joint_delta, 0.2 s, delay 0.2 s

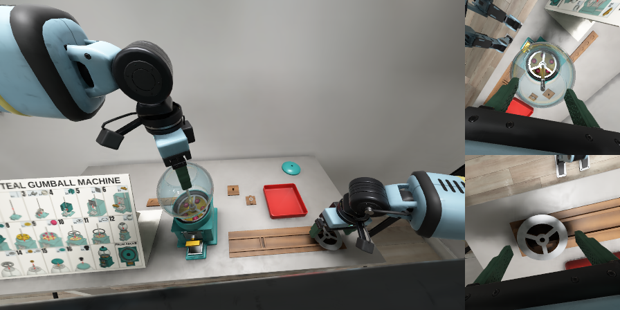R joints 105 76 -123 131 -109 68 -121, 295 -344 47, 0 0 -100, 1 100 0, 107. L joints 132 29 -103 113 116 -83 13, 365 95 308, 0 0 -100, 91 42 0, 79. Torso joints 506. Base. Camera 112 -7 578, 74 -6 -67, -8 -100 0

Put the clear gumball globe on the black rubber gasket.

R514511508512501511500500 L518499481516497522507481 T495 B500500500
